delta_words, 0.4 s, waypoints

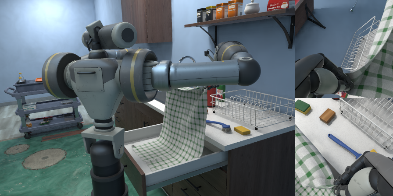R 284 245 1080, -66 75 -8, 60 58 55, 0, tips 12 30 105, 20 39 104, 6 39 106, -8 36 47, -18 35 43. L 123 243 1444, 37 90 23, -92 33 21, 0, tips 13 -40 104, 20 -38 104, 5 -43 107, -9 -36 47, -18 -35 43. Camera 1425, -1 25 97, 100 6 0

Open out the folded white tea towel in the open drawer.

R right 1 down 65 tipaway 11 ccw 12 tipright 1t504527488i495488495m498488492r500500500l500500500 L down 64 tipaway 8 tipright 1t503476488i496508496m498515491r500500500l500500500
